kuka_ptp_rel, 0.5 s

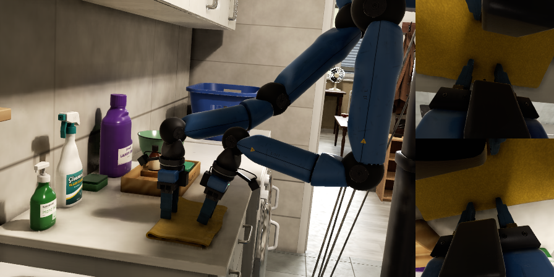R joints -36 42 38 0 -80 -141, 544 125 35, 0 0 -100, 4 100 0, 48. L joints -16 -8 108 -4 -83 14, 442 129 36, 30 -1 -95, -4 -100 0, 48. Torso joints 780. Base. Camera 252 1357 479, 16 -97 -18, -98 -17 7

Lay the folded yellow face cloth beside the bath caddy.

R: PTP_REL {A1 0.07, A2 1.53, A3 -4.82, A4 0.10, A5 3.37, A6 -0.11}
L: PTP_REL {A1 0.13, A2 0.28, A3 -2.01, A4 0.06, A5 1.65, A6 0.00}
